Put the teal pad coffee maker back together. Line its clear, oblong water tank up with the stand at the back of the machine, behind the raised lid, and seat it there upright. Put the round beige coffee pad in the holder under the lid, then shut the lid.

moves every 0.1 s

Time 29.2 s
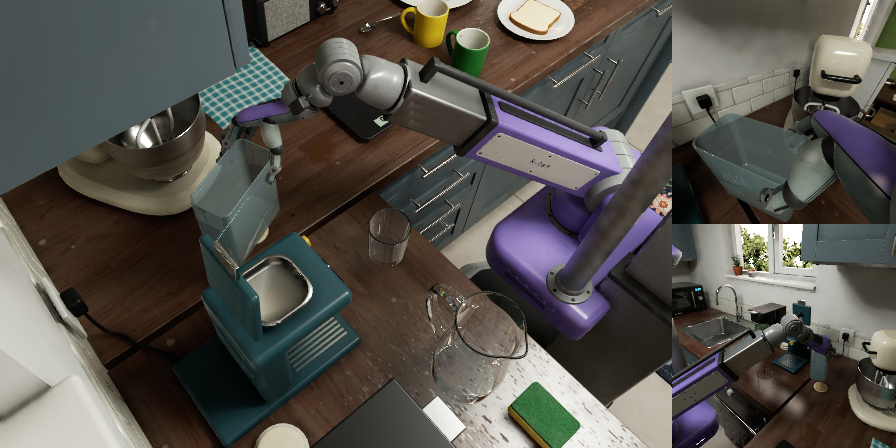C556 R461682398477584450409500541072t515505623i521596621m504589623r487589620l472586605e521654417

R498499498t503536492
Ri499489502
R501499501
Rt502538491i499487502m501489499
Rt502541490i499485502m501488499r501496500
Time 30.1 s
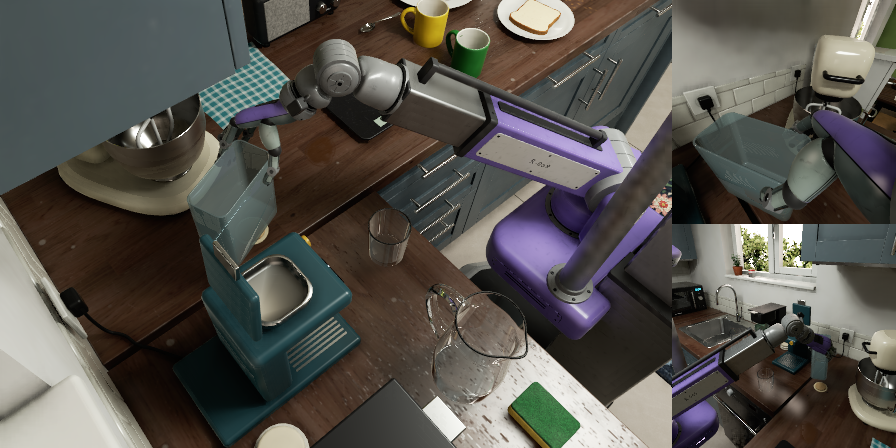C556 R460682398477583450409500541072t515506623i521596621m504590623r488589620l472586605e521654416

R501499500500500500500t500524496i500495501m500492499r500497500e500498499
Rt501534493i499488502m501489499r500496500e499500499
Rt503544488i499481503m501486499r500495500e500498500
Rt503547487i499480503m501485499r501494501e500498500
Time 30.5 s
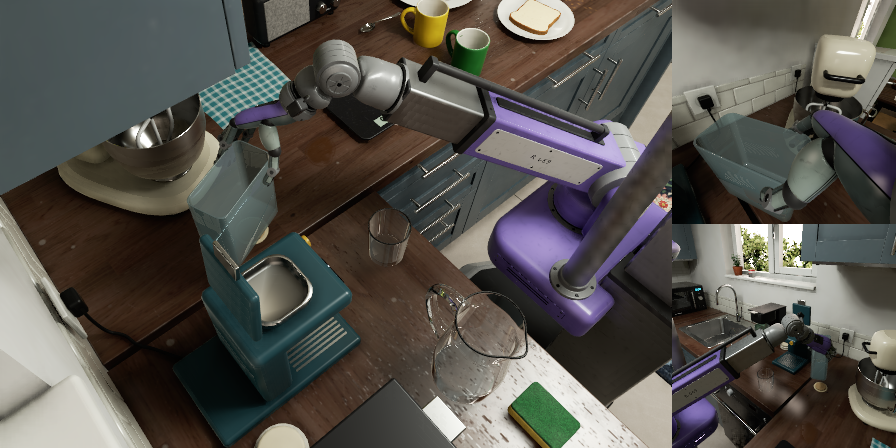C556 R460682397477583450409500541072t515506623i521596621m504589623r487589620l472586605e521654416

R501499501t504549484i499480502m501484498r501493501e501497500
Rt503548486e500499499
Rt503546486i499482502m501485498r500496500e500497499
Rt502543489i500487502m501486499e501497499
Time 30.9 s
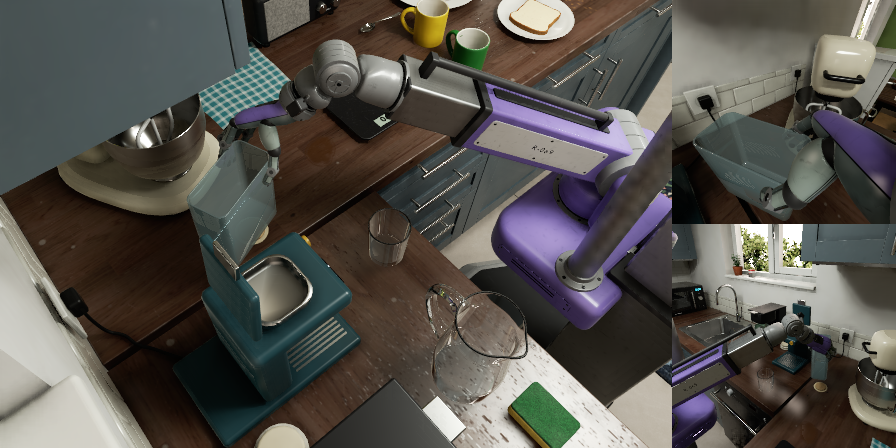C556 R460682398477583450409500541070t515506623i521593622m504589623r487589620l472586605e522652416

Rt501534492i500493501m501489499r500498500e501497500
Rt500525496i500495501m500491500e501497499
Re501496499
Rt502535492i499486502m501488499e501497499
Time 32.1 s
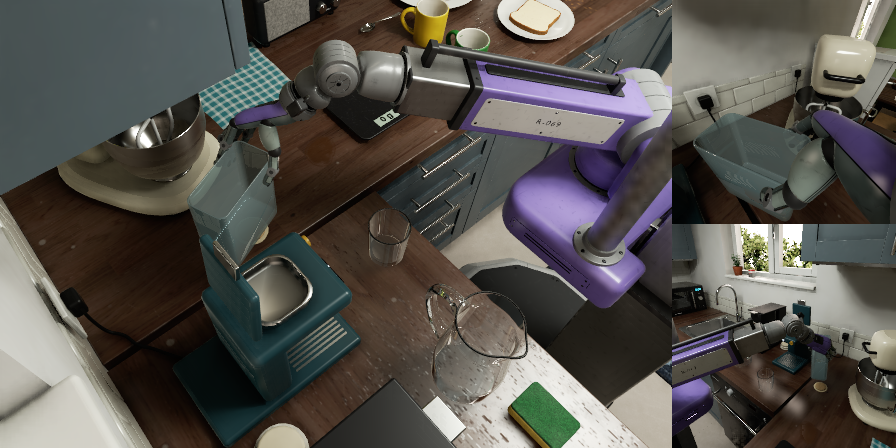C556 R460682398477583450409500541073t515505623i521596621m504589623r487589620l472586605e523649416

R502498501t502532494i499490502e500496499
Rt502536492i499487502m501489499e500495499
Rt502538491m501488499e500496499
Rt502540490i499486502m501487499r500495500
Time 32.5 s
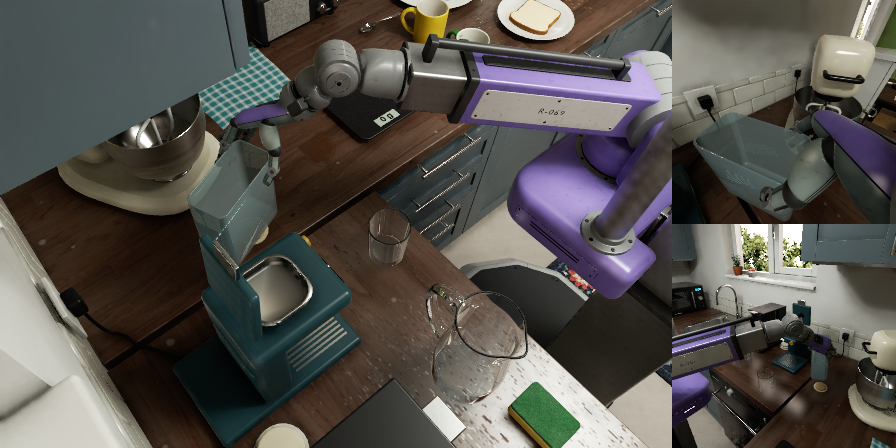C556 R460682398477583450409500541071t515506623i521595622m504590623r487590620l472586605e524647416

Rt503545487i500484502m501485498r500494501e500498498
R501498500t502537492i500490502m501487499e499498499
Rt501530494i500493501m501489499r501496501
Rt500525496i500494502m500491500r500498500
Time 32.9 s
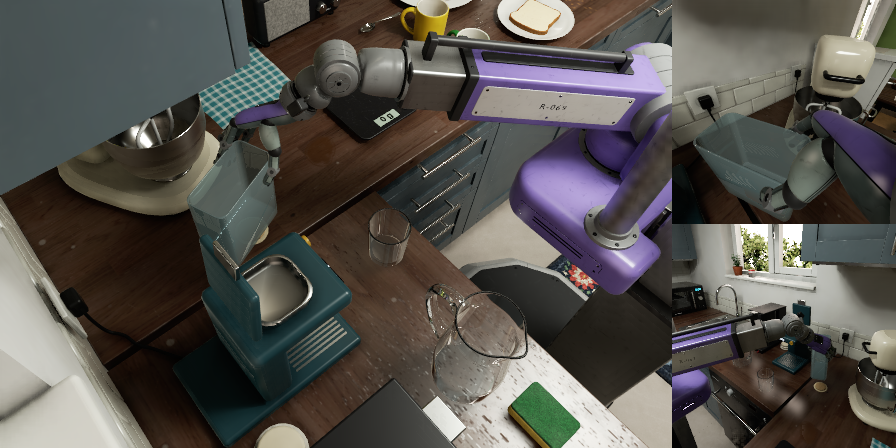C556 R460682397477583450409500541073t515505623i521597621m504590623r487589620l472586605e524646416

R501498501t501530494i500490502m500490499r500499500e499499499
Rt502543489i499482503m501486499r500497500
Rt503547486i499479503m501484498r501495500
Rt504549484i499478502
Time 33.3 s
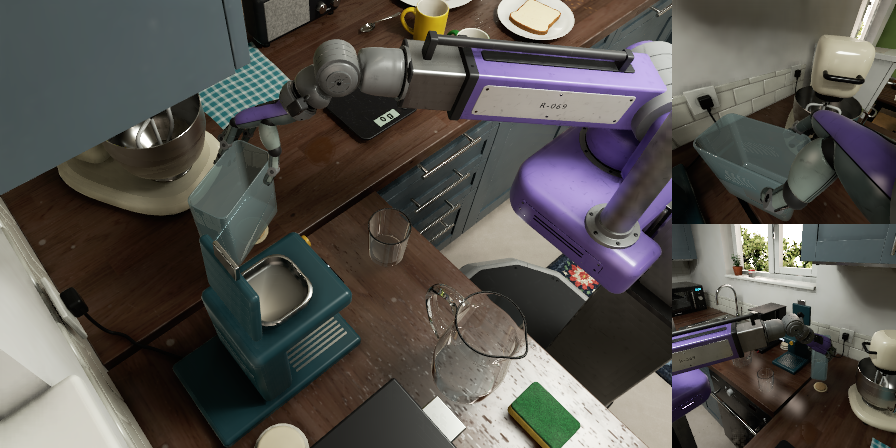C556 R460682398477583450409500541072t514505623i521596621m504589623r487589620l472586605e524646416

Rt504548485i499480502
Rt504547486r500495500
Rt503542489i499488502m501485499
R499498499
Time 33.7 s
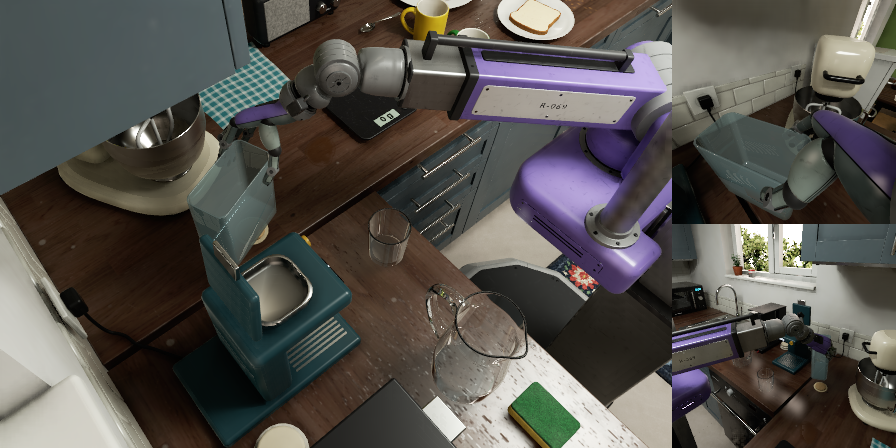C556 R460682398477584450409500541071t515506623i521595622m504590623r487590620l472586605e524646416

R496498496500499500500
R491499492499498500500t504546486i499481502m500484498r500494500
R487499489499497500500t504550484i499479503m500483498r501493500
R483498485498496500500t504551483i499479502
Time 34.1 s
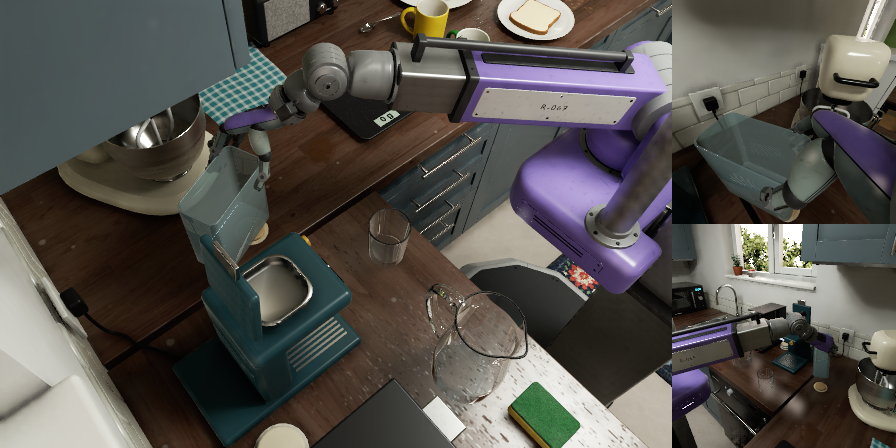C556 R456682394479583449407500538071t515506623i521595622m503590623r487589620l472586605e519646415

R480498483498495500500m501482498
R479499482498495500500
R480499481499494500500t504549484i500483502r500493501
R482499481499493500500t503547486i500486502m501483498
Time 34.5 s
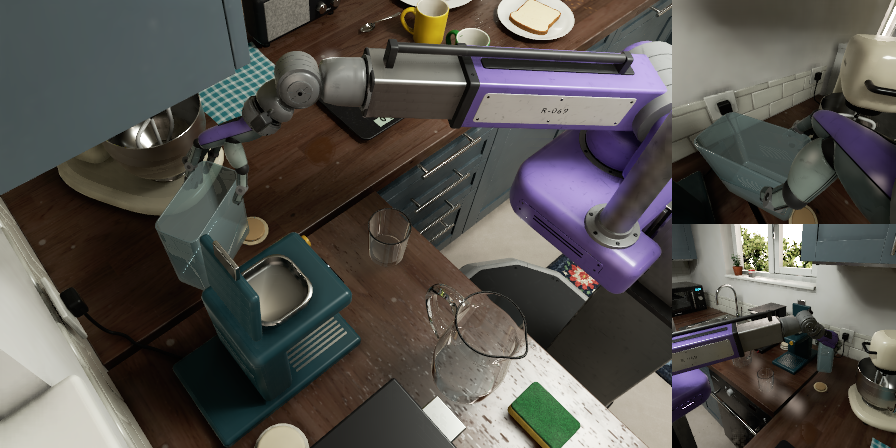C556 R447682385484582446405502530071t515506623i521594622m504589623r487589620l472586605e509646411

R482499482499493500500t503544487i500486502m501484498r500494501
R482498482498493500500t503548485i500482502r500495500
R483498481499492500500t504550483i499480502m501483498
R484498481499491501500t504551483
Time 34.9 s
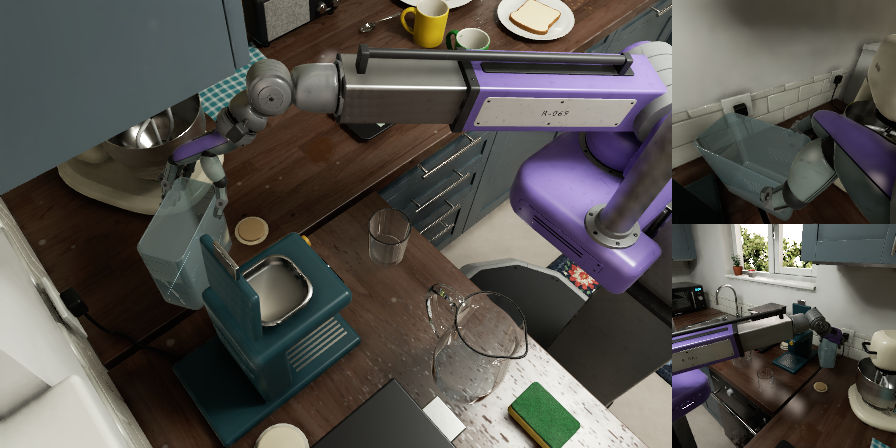C556 R440682377491582444402503519070t515506623i521593622m504590623r487590620l472586605e499645407

R484499481499491501500t504549484i499483502r501494500
R486499480499491500500t503546486i500486502m501483498
R488500478500490500500t502543488i500487502m501484499
R490501477500488500500t503547485i500483502
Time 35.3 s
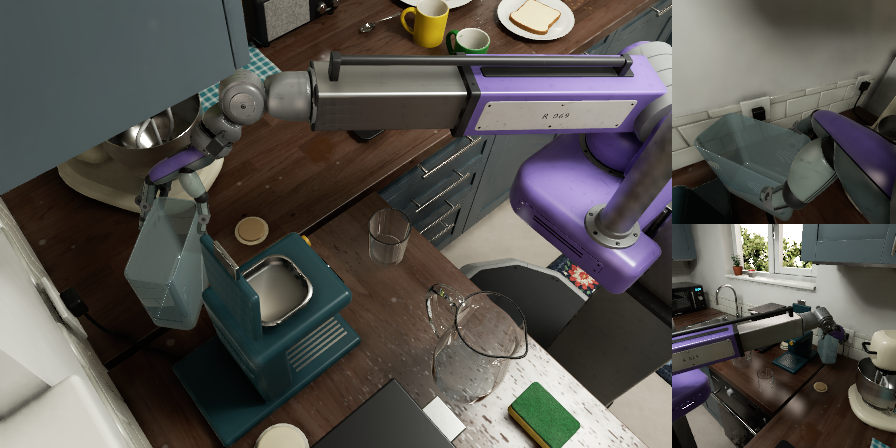C556 R435683368499582443400503505072t515506623i521597621m504590623r487589620l472586605e489646403

R491501477499488501500t503550483i499480502m500483498r500493501
R492500477499488501500i499480502m500482498
R493499477500487500500t503550483i499482502
R495499478500487500500t503547485i500485502m501482498r500494500
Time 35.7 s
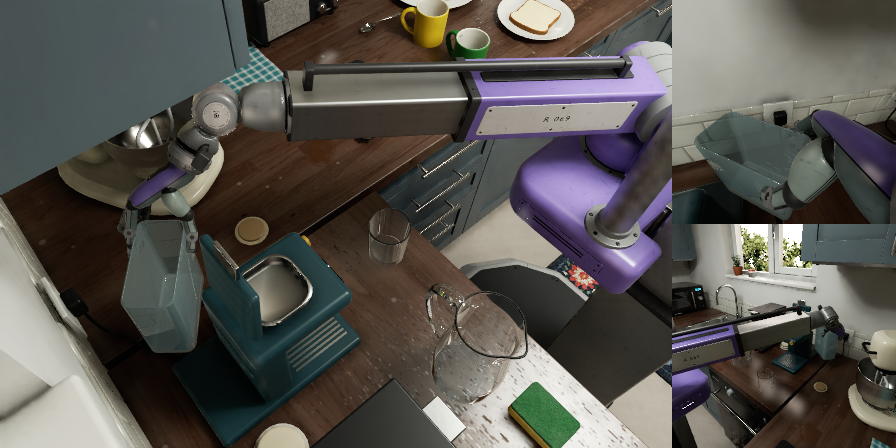C556 R431683358510582444401503487071t515506623i520594622m503590624r487590620l472586605e480646399

R497500479499487500500t502544487i500487502m501484498r500495500
R499501481499488500500t502542488i500486502
R499500483499488500500t503549484i499481502m501482498r501494500
R500500484500488500500t503550483i499479502
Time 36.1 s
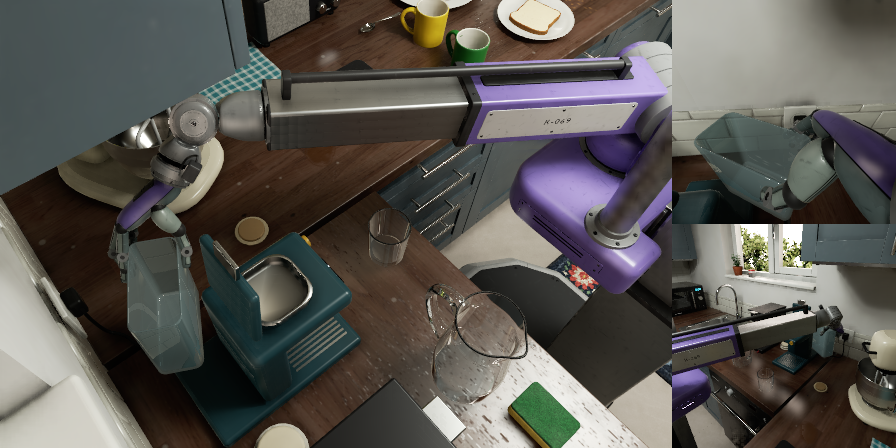C556 R431684351519582446405502470071t515506623i521594622m504590624r487590620l472586605e473647395

R500501485500488500500r501493500
R501502485499489500500t503549484i500483502
R502501486499488500500t502545486i500486502m500483498
R503501487500488500500t502542488i500487502m500484498r500494501
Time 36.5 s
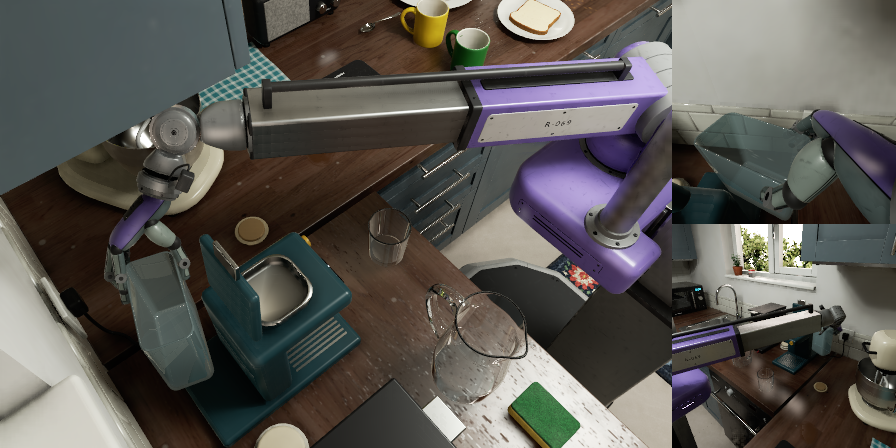C556 R432685344528582450411502454072t515506623i521596621m504590623r488589620l472586605e467648391

R505501488500489500500t502541489i500487502m501485499
R507503489499490500500t503548484i499480502m501483498
R508503490499490500500t503550483i499479503m501482498r500495500
R506503493500492500500
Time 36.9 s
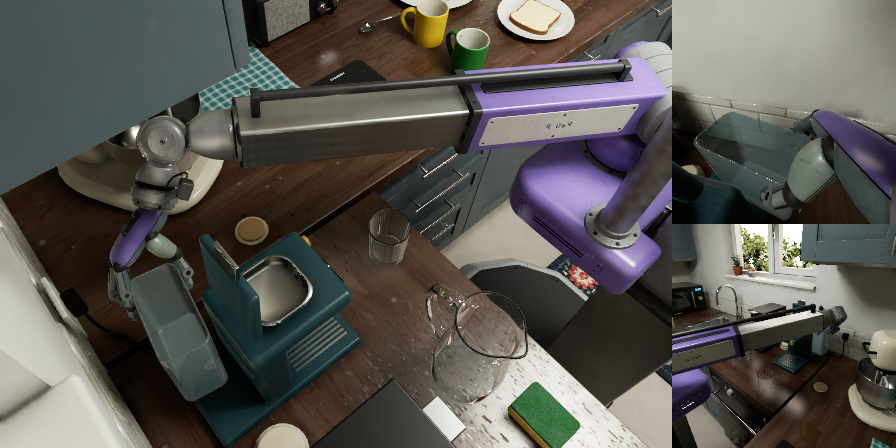C556 R434687340535582454419502442071t515506623i521595621m504590624r487590620l472586605e463649388

R505502495500495500500t503549484
R504501497500497500500r500494500
Rt503550483
hold
hold
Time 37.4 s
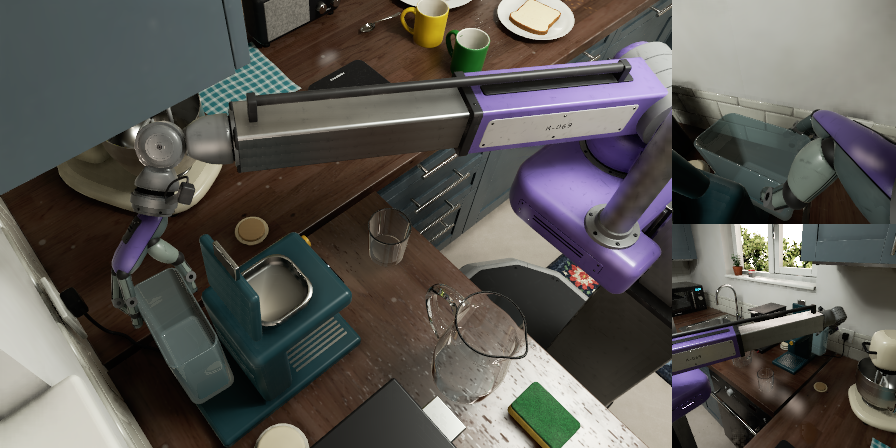C556 R435688339537582456421503439072t514506623i521596621m504590624r487590620l472586605e462650387

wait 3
R501498501
hold
hold
R501498500
R501498500499499500500
R502499499499498500500
R502500499500497500500
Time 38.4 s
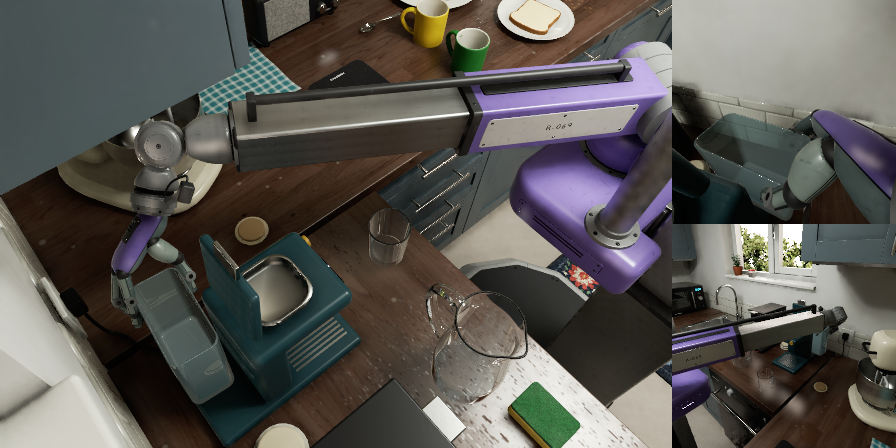C556 R435688339537582456422502438072t514506623i521596621m504590624r487590620l472586605e462650387

R502500498500496500500
R503501498500496500500
R504502498500496500500t504551483r501493500
R504504498
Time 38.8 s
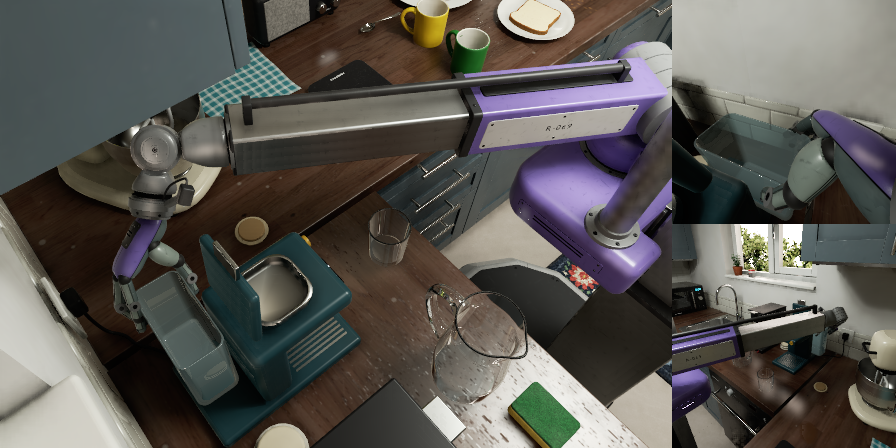C556 R436689338540582458425502433072t514506623i521596621m504590624r487590620l472586605e460651386

R503504499500498500500
R502505500
R501505500
R501505501
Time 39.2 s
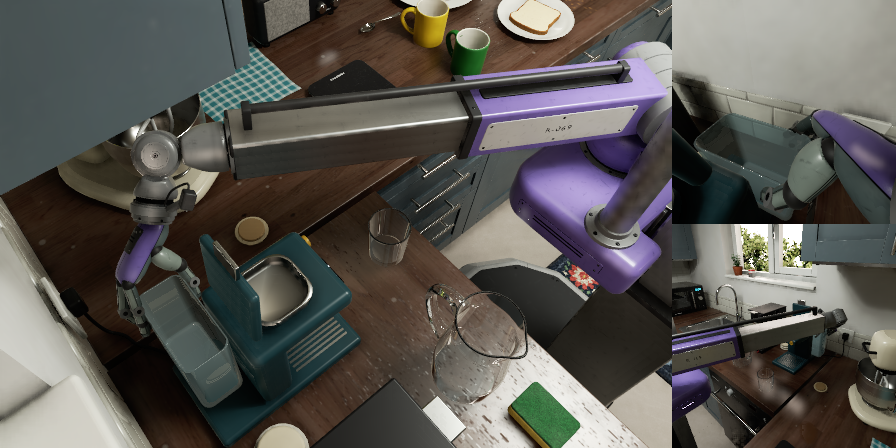C556 R437691337540582459427502432072t514506623i521596621m504590624r487589620l472586605e460653385

R501503501
R501501501
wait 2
Rt502528496i499490502m500491500r500496500
Rt499500500i499500500m500501500r499500500
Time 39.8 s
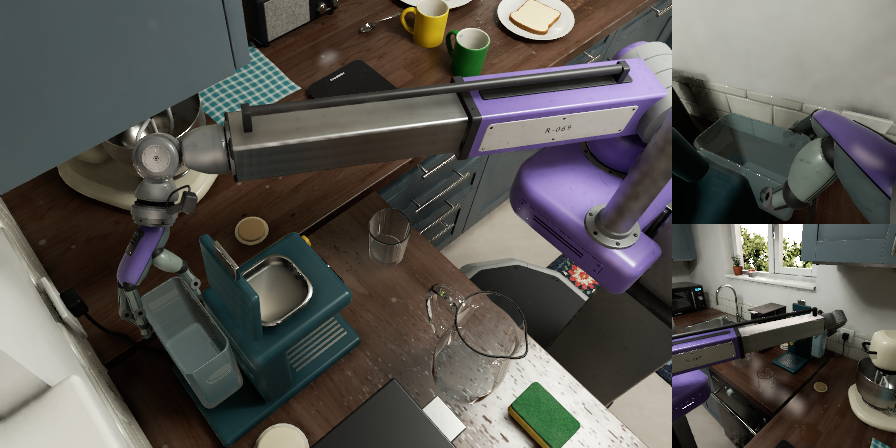C556 R437693338541582459427503432072t515506623i521596621m504590624r487589620l472586605e460654385

Rt500499500i500501500r500501500l500501500
Rm500501500
Rt500501500i500501500m500501500r501502500l500502499
Rt500501500m500502500r500502500
Rt500497500i500504499m500505500r500505500l500505498
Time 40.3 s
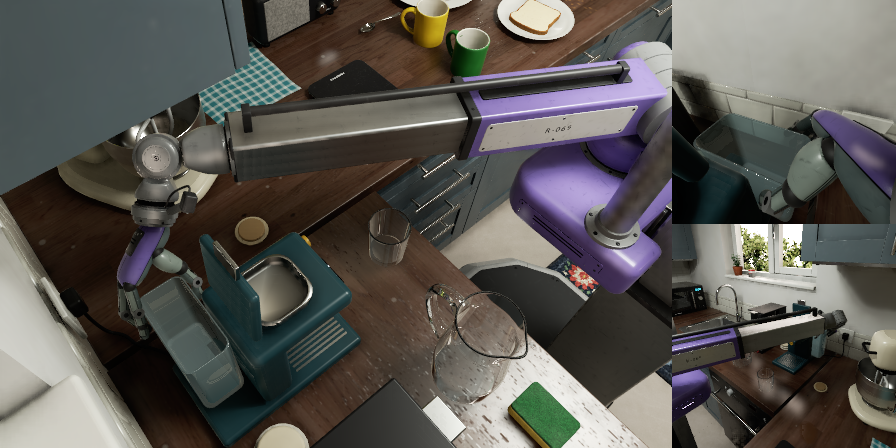C556 R437693338541582459427502432078t515502623i521599620m504592624r487592620l472588605e460654385

Rt500492499i500506498m500508500r500507500l500508497
Rt500487498i500506498m500511499r500511500l500508497
Rt500491499i500503499r500510500l500508496
Rt501496499i500499500r500506499
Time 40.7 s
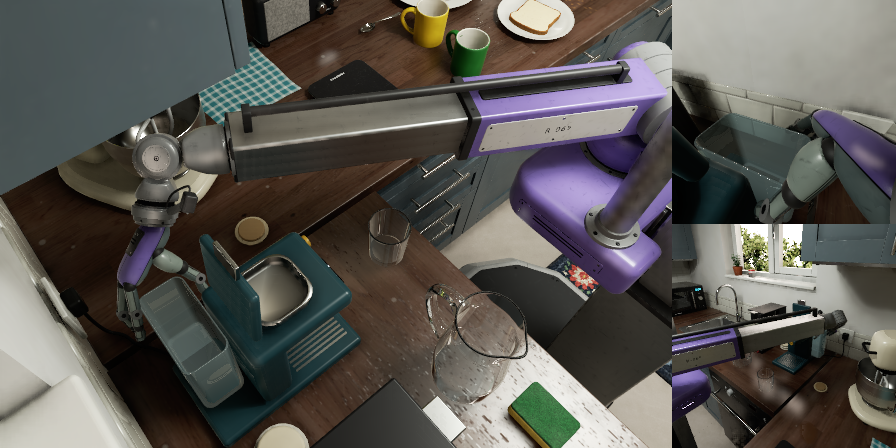C556 R437693338541582459427502432093t514491622i521605618m503603623r487604620l472598600e460654385

Rm501501500r500501499
Rt500501500r500500499
Rr500499500
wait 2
R500498503499502500500
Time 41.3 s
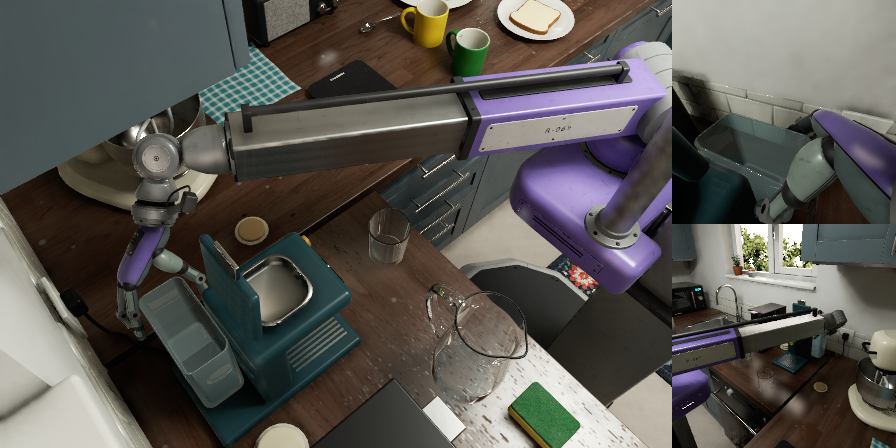C556 R437693338541582459427502432093t515492622i521603619m504603623r487603619l472600599e460654385

R497498505499505501500
R495498508499507501500i500499501
R493498511498508501500
R490499515497510502500
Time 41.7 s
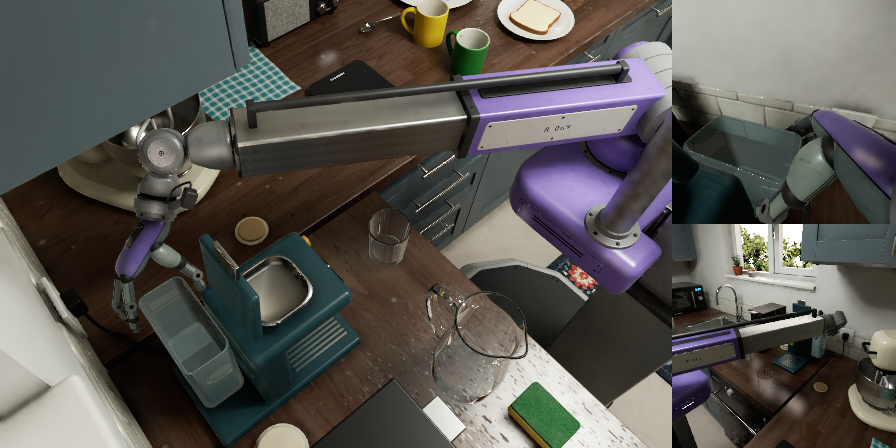C556 R434692340536581454421501439093t515492622i521603619m504603623r487603620l472600599e462654388

R488501518497510502500
R488503518497509502500
R490504516496507501500
R494504511497504501500
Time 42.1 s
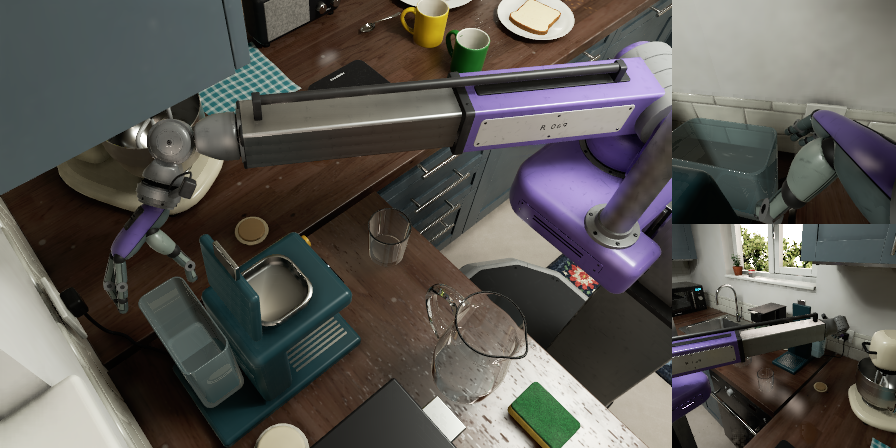C556 R429694347528580446414496449093t515492622i521602619m504603623r487603620l472600599e463657395

R496503509498503501500
R498502506
hold
hold
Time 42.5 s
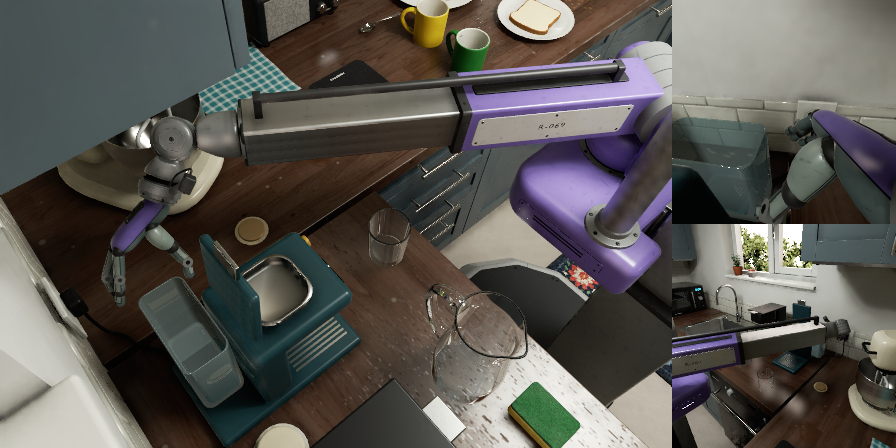C556 R427695349526579444413495451093t515492622i521602619m504603623r487603620l472600599e462659397

hold
R501500500t500505500i500497501m500497500r500497500l500498501
R501502500499499500500t500508500i500494502m500493500r500493500l500495503
R501504500t500511500i500491502m500490500r500490500l500493503
R501505500t500511500i500490502m500489500r500489500l500493503
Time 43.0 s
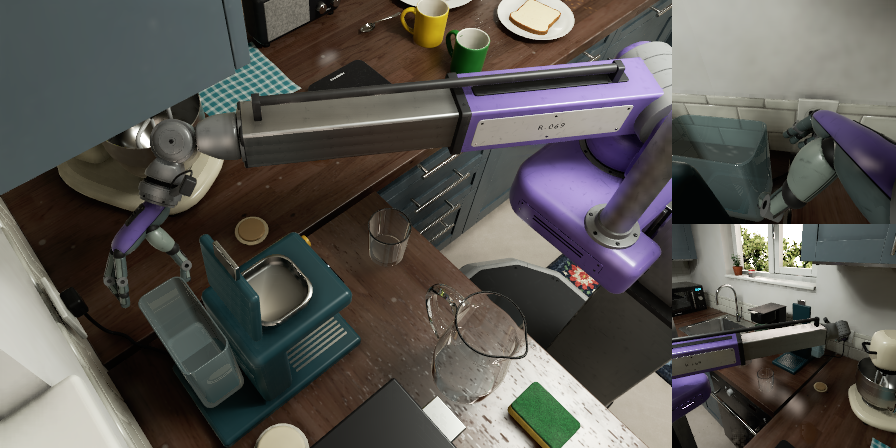C556 R427696349527578444413494451079t515501622i521595622m504595623r487595620l472594602e462661397

R501506500499499500500t500511500i500490502m500489500r500489500l500492503
R501508500t500511500i500492501m500489500r500489500l500495502
R501510500499499501500t500508500i500491501m500489500r500489500l500495502
R502510500499499501500t500506500i500491500m500489500r500489500l500494502
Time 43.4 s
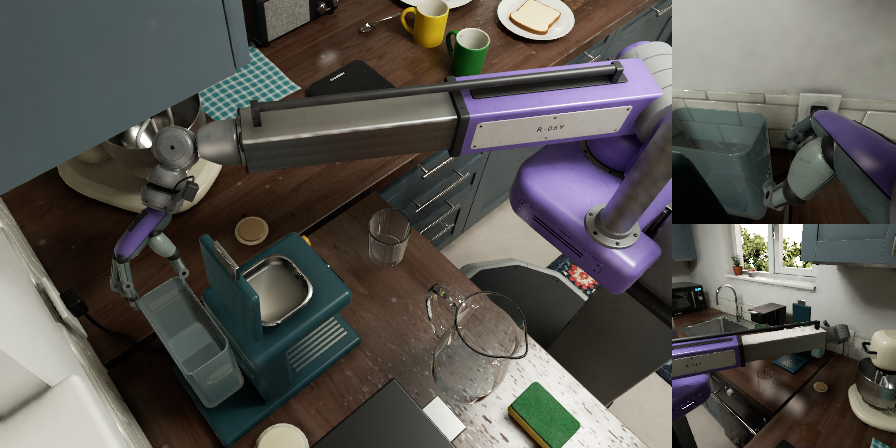C556 R428700348527578443414493450055t515513622i521584623m505582623r487581620l472587605e462664398

R502510500t500505500i500490500m499489500r500489500l500492502
R502509500499498500500t500505500i500490500m499488500r500489500l500491502
R502509500t500506500i500490500m500488500r500489500l500490502
R501509500t500506500i500490500m500494500r500494500l500491501
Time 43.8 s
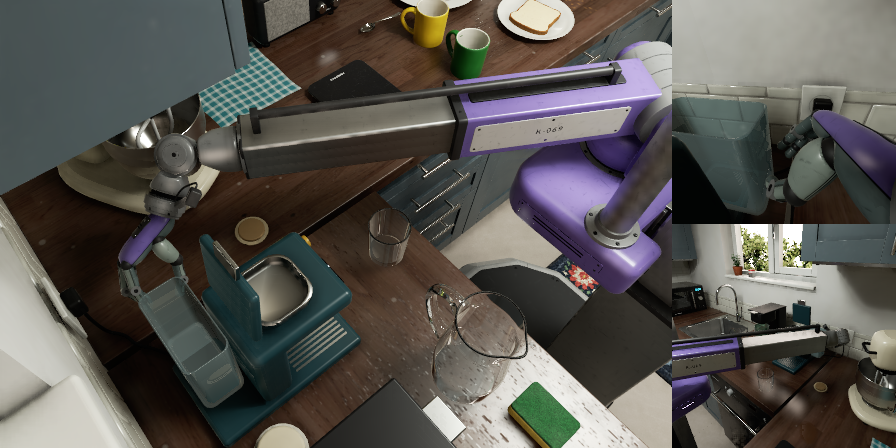C556 R428704348528577443415493448035t515519622i521571623m504567623r487568620l472576608e461669398

R501509500499499501500t500507500m500495500r500494500l501491501
R501510500499498501500t500507500i500493500m500497500
R501510501t500509500l500496500
R501509501499499500500t500504499i500495499m500497499l500496500
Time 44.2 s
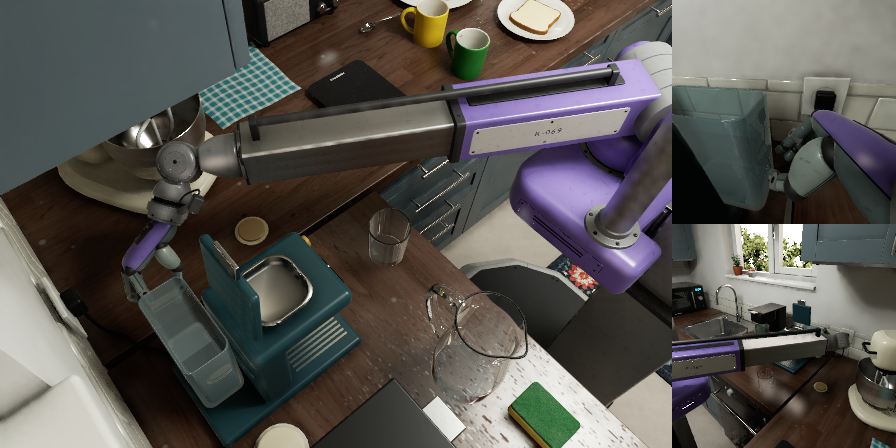C556 R428709348529577443416491446020t515528622i521563623m504564623r487563620l473568608e461673398

R502509500499499500500t502517494i499489498m500494498
R502509499t500501500i500501500m500499500l500503500
R501508499500499500500t500502500i500501500l500501500
R501506500499499500500t499495503i501506501m500503501l500499500
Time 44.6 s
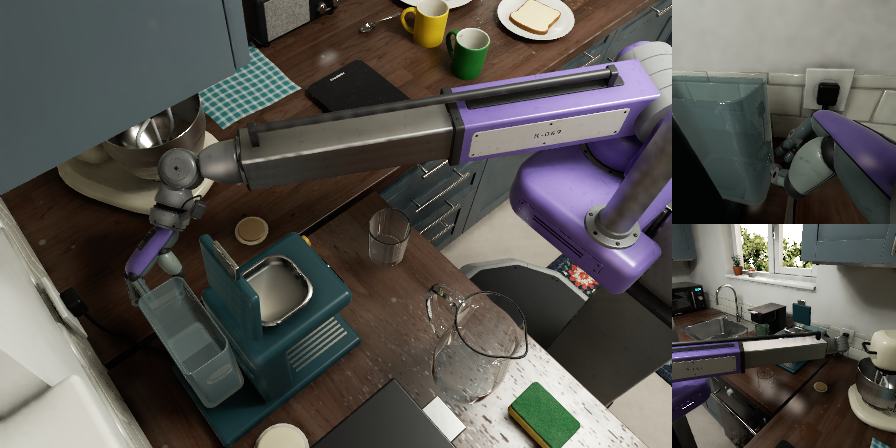C556 R428713348530576442417491445013t516533621i521561622m504562623r487563620l472568608e460677398

R501504501
R501502501
R501501500
R501500500500499501500
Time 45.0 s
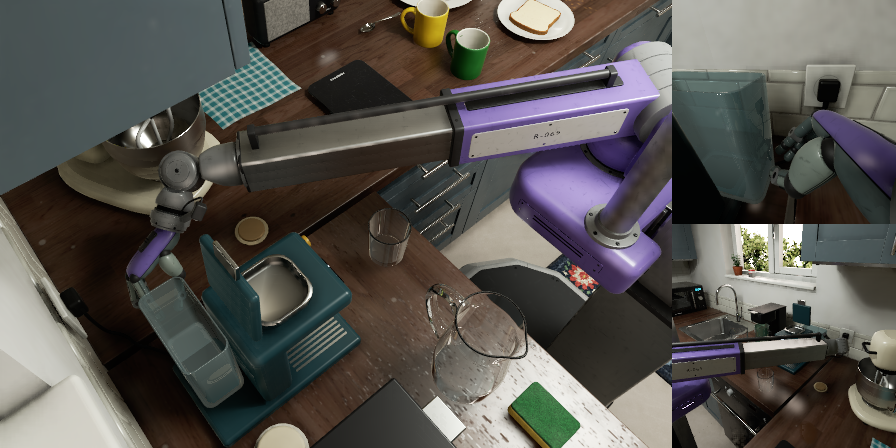C556 R428714348530576442417491445016t515532622i521563623m504563623r487563620l472566608e460679399

hold
R501498501500500500500
hold
hold
R501499499
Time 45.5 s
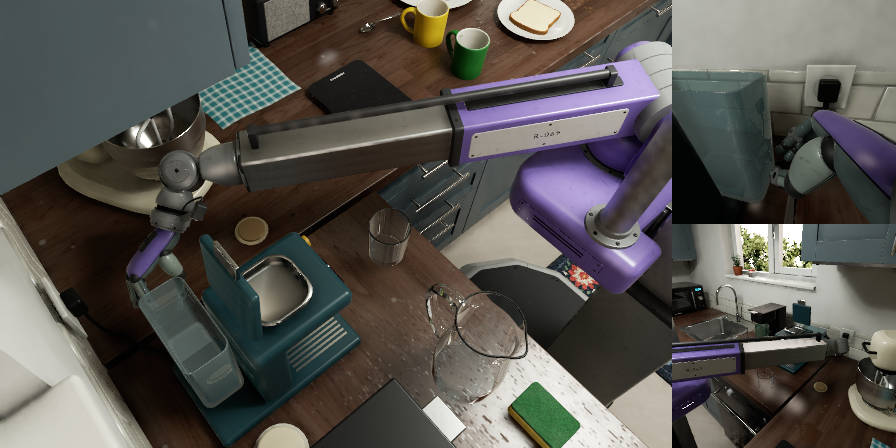C556 R428714348530576442417491445016t515532622i521563623m504563623r487563620l472566608e460679399

R502500498500501500500
R503500497500502500500
R503500497500502500500
R504499496
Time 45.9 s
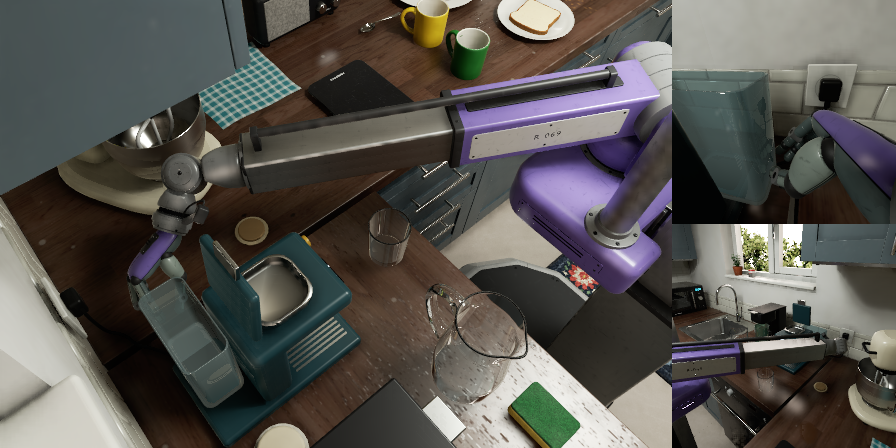C556 R429714347529576442416491446016t515532622i521563623m504563623r487563620l472566608e461679398

R505499495
R506499494
R506499494
R505499495
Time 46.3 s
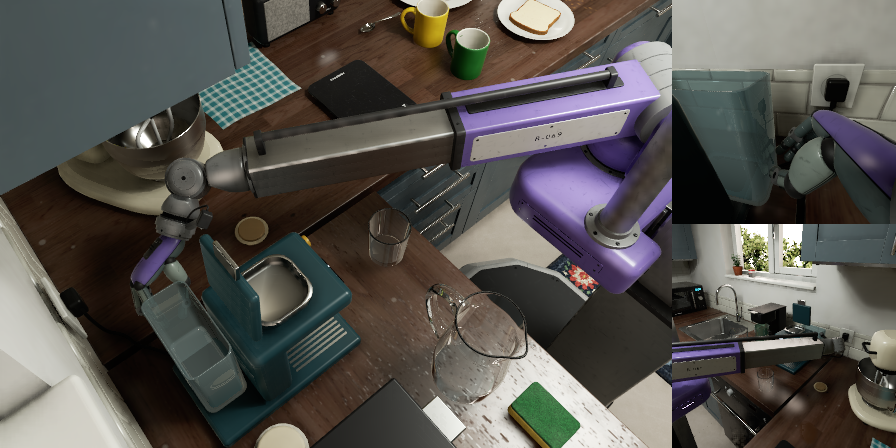C556 R431715345529576441416491447016t515532622i521563623m504563623r487563620l472566608e463679396

R505499495
R506499495
R507499494
R506499494
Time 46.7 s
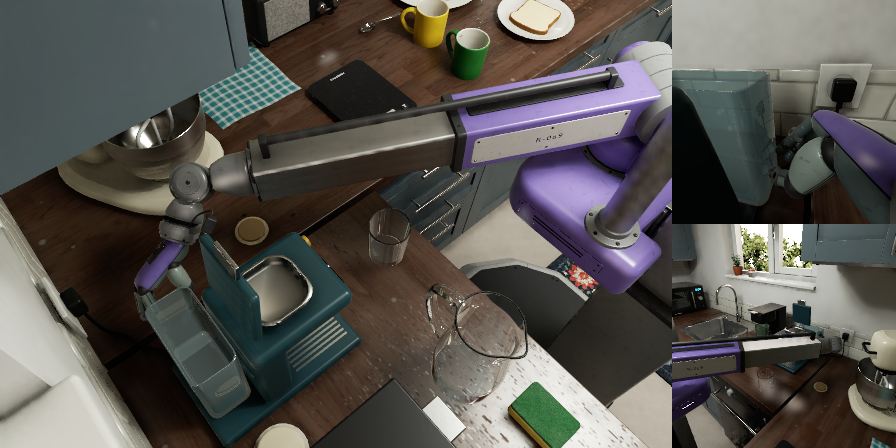C556 R433715342529576441416491447016t515532622i521563623m504563623r487563620l472566608e465679394

R506499494
R506499495
R506499494
R506498494
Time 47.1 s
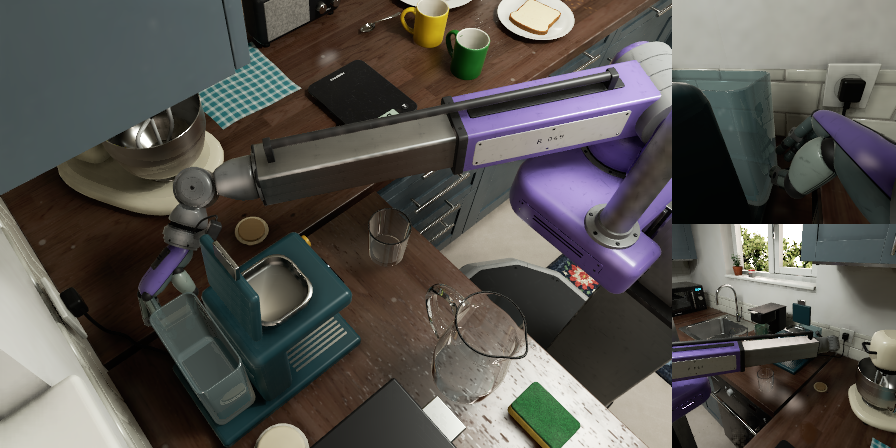C556 R435715340529576442416491447016t515532622i521563623m504563623r487563620l472566608e467679392

R506498494
R505498495
R505499496
R504500497
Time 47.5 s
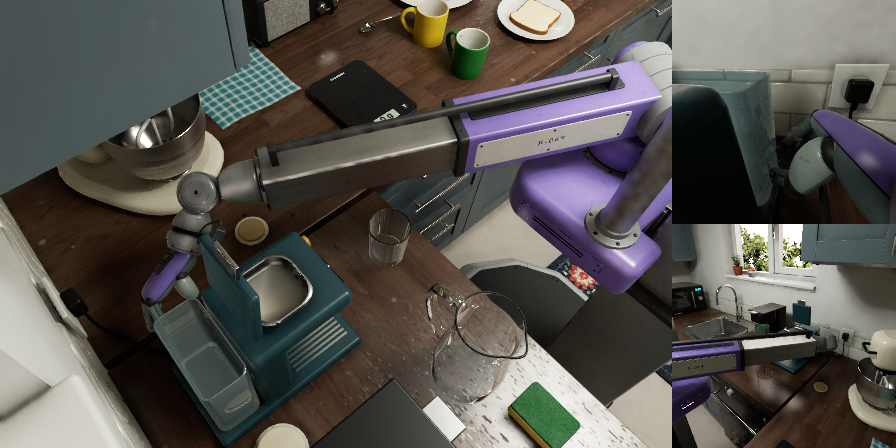C556 R437714338529576442416491447016t515532622i521563623m504563623r487563620l472566608e469679390

hold
R502499499
hold
hold
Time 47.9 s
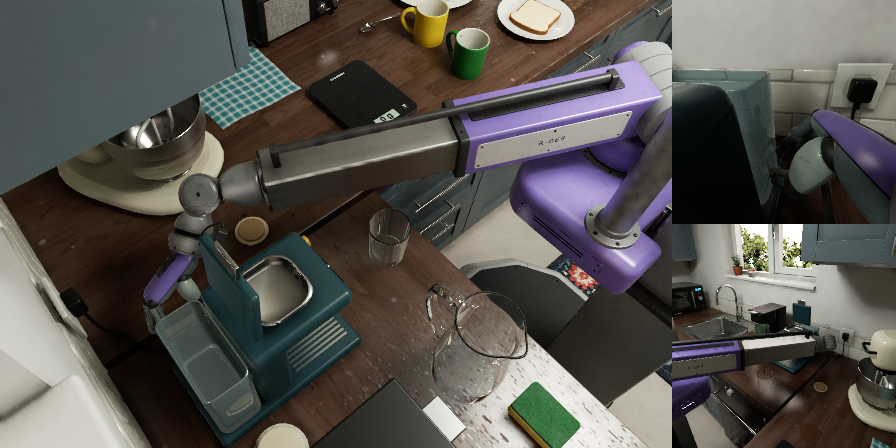C556 R437715337529576441416491447016t515532622i521563623m504563623r487563620l472566608e469679389

hold
R500498504501501501500t500497500i500503500m500504500r500504500l500504500
R498497508502502501500t500493500i500507500m500507500r500508500l500507500
R497496513503502501500t500490500i500510500m500510500r500510500l500510499
R496495517504503501500t500489500i500511500m500511500r500511500l500511499
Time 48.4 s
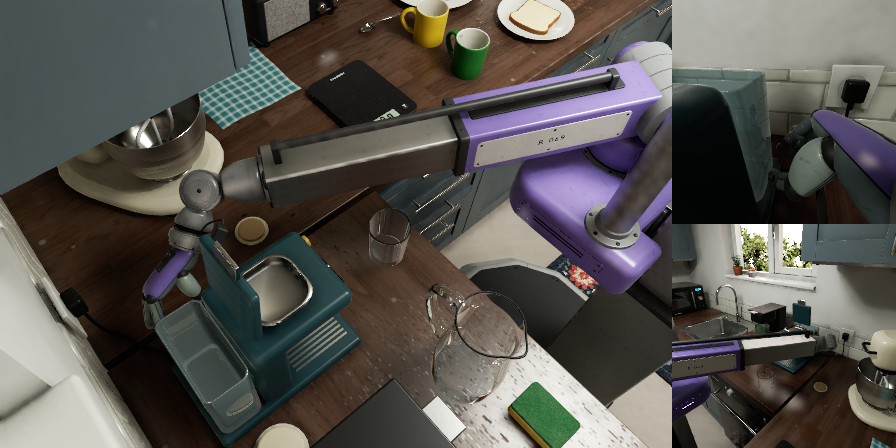C556 R436714340527578443415491448029t515526622i521569623m504569623r487570620l472572608e470678391

R498496522505504502500t500489500i500511500m500511500r500511500l500509499
R501497524506504503500t500488500i500511500m500511500r500511500l500509498
R504498526507504503500t500488500i500511500m500511500r500511500l500509498
R505498526508503503500t500488500i500511500m500511500r500511500l500511497
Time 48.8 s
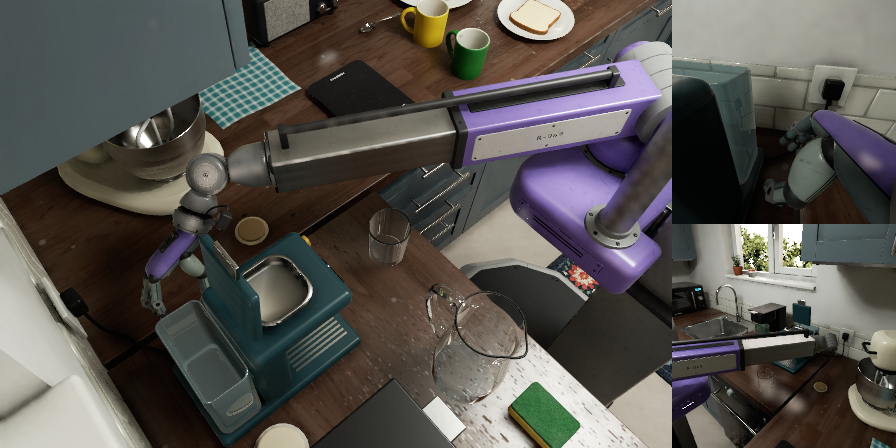C556 R436713349521583448412492452056t515512622i521583623m504583623r487584620l472584606e473674396

R507498526508503503500t500488500i500511499m500512500r500511499l500511496
R509498527508503503500t500488500i500511498m500512500r500511499l500510496
R511498527508503503500t500489500i500510498m500511500r500508500l500508496
R511498527508503503500t500489500i500510497m500511500r500509501l499508496
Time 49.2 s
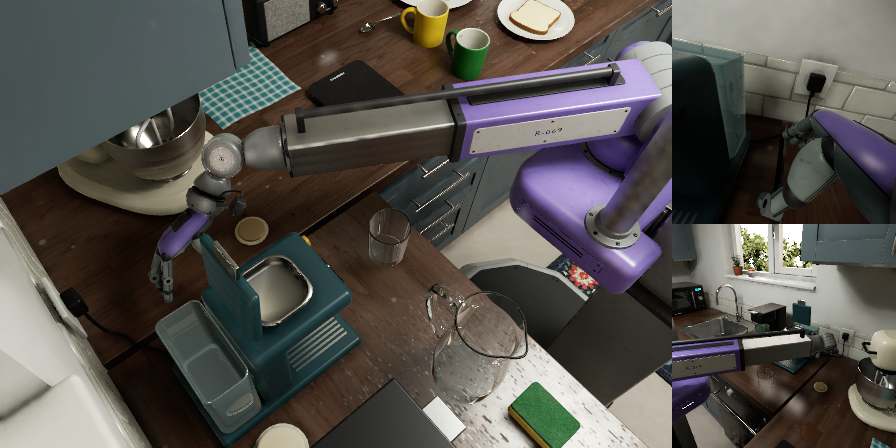C556 R438713360515589456411493455085t515498622i522597621m504598623r487597619l472596601e479671402

R512498527508503503500r500505501
R512499527508503503500
R513500528508503503500r500504499
R513500528508504503500
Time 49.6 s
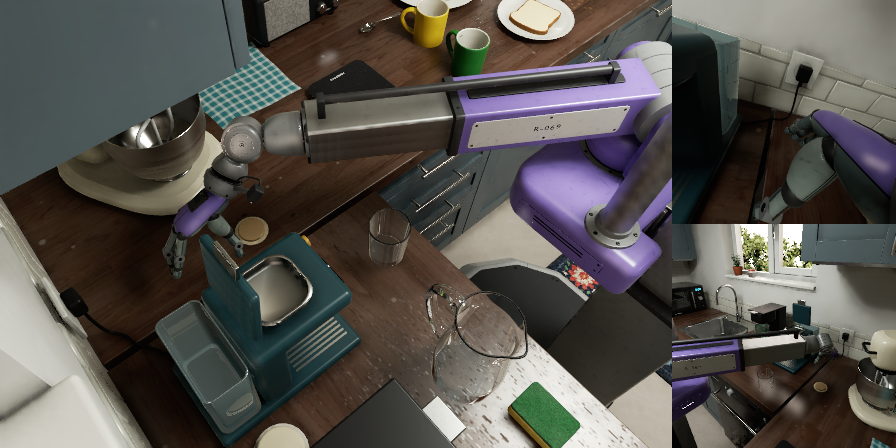C556 R442713372509593466409494459093t515490622i522603619m504605623r487603620l471602598e487668407

R513500526509504502500
R512500525509504502500
R512502525509504502500
R512504524509504502500
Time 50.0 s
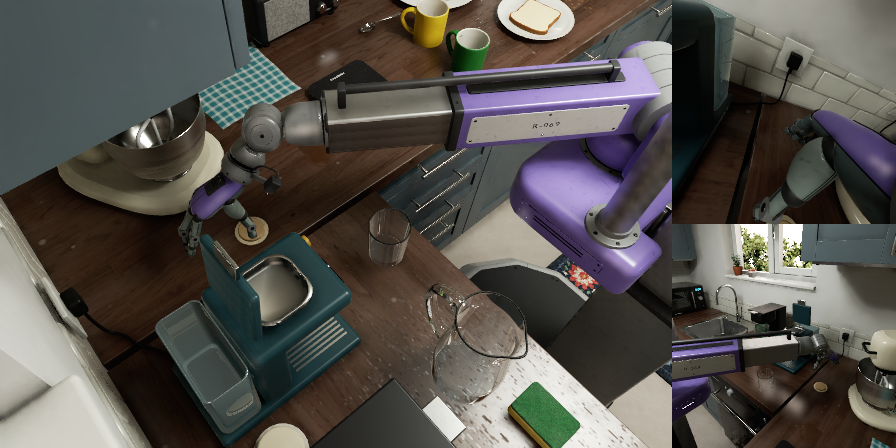C556 R447714383504597477407495464093t515490622i522603619m504605623r487606619l471602598e495667411

R513507523509504502500
R513509521509504501500
R514511522509504501500
R513511522509504501500
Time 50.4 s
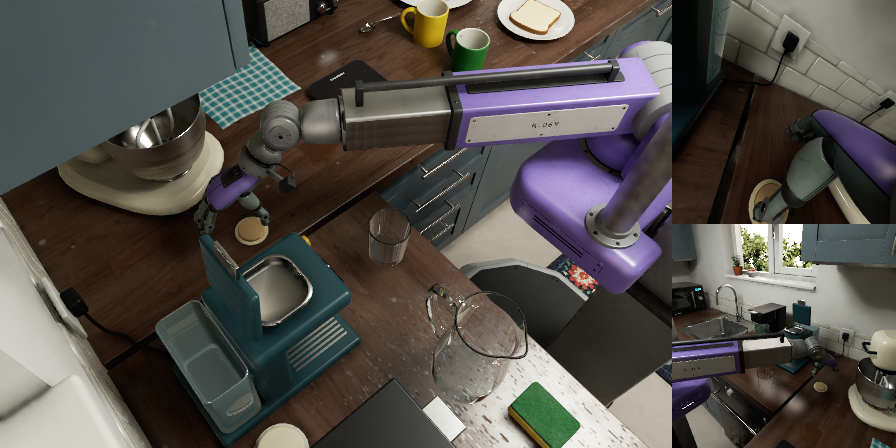C556 R452718392501599488405498469093t515490622i522603619m504605623r487606619l471602598e502668413

R512511520508504501500
R510510516507503500500
R508507511506503500500
R506505508504502500500
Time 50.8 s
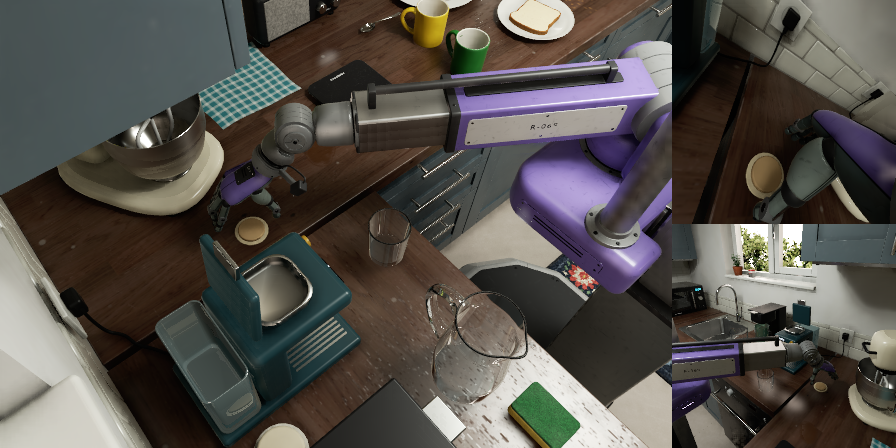C556 R455723400500600498404500473093t515490622i522603619m504605623r487606619l471602598e507671414

hold
R502501502501500500500
hold
hold
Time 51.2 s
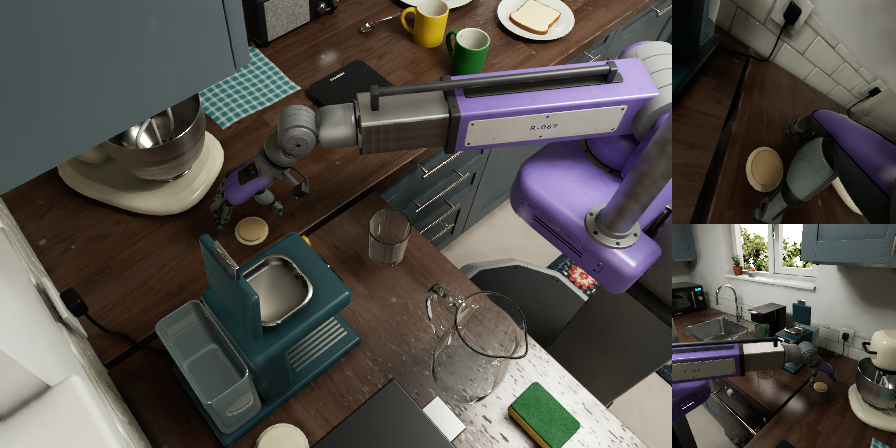C556 R456724401500600500403500474093t515490622i522603619m504605623r487606619l471602598e508672414

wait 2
Rm501500500r500493502l501499501
Ri501500500r500469502l501484506
Ri502500500m502500500r502439485l505455503
Rr504436461l508439484
